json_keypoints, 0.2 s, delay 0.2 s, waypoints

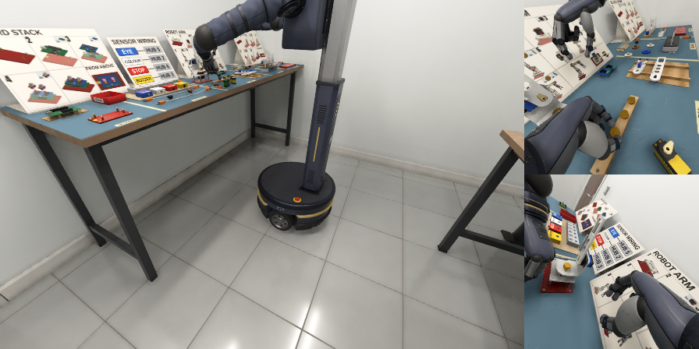R 706 -52 984, 15 21 -97, 55 79 26, 33, tips 15 23 124, 24 71 125, 7 71 125, -10 40 66, -21 39 59. L 543 62 882, -28 -32 -90, -74 67 0, 7, tips 16 -31 123, 16 -63 124, 6 -44 73, -10 -40 65, -21 -39 59. Base. Camera -370 1202 1127, 39 -73 -55, -88 -48 2
{"right": {"points": [687.7, -77.6, 1100.0, 691.4, -73.3, 977.3, 720.6, -31.6, 991.0], "thumb": [14.9, 23.1, 124.3], "index": [23.6, 70.6, 125.4], "middle": [6.6, 71.0, 125.3], "ring": [-9.6, 40.0, 66.4], "little": [-21.5, 39.2, 59.2]}, "left": {"points": [576.7, 100.4, 990.9, 532.8, 71.2, 882.3, 552.9, 53.1, 882.4], "thumb": [15.9, -31.4, 123.0], "index": [16.2, -63.4, 124.0], "middle": [6.4, -43.6, 73.0], "ring": [-10.3, -40.3, 65.1], "little": [-21.3, -39.4, 58.9]}, "base": [0.0, 0.0, 0.000]}

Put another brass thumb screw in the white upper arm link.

{"right": {"points": [686.8, -77.0, 1099.6, 690.7, -72.7, 976.9, 719.9, -31.0, 990.6], "thumb": [15.0, 23.3, 124.4], "index": [23.6, 70.4, 125.4], "middle": [6.5, 70.7, 125.2], "ring": [-9.6, 40.0, 66.5], "little": [-21.3, 39.3, 59.0]}, "left": {"points": [576.4, 99.4, 989.0, 535.6, 68.7, 880.0, 550.5, 55.3, 880.0], "thumb": [18.2, -56.7, 113.3], "index": [20.0, -39.0, 114.4], "middle": [6.5, -43.3, 71.3], "ring": [-9.7, -40.3, 63.3], "little": [-20.9, -39.4, 57.4]}}
